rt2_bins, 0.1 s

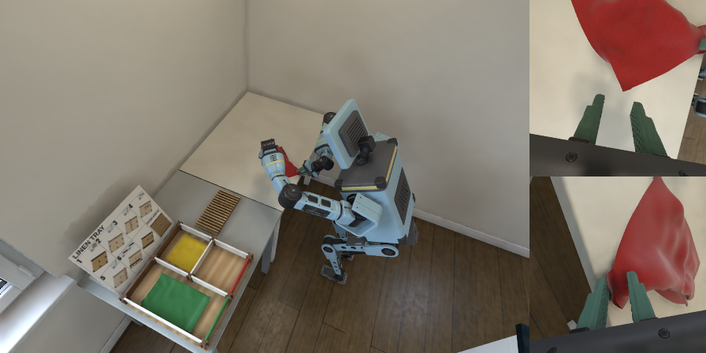R 464 -43 824, 67 2 -74, 74 2 67, 23. L 620 87 939, 4 -26 -97, -100 0 -4, 33. Base. Camera 183 1139 2191, 26 -59 -77, -89 -45 4

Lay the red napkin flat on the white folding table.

0 127 128 127 127 119 128 210 128 128 128 128 128 128 180 128 128 128
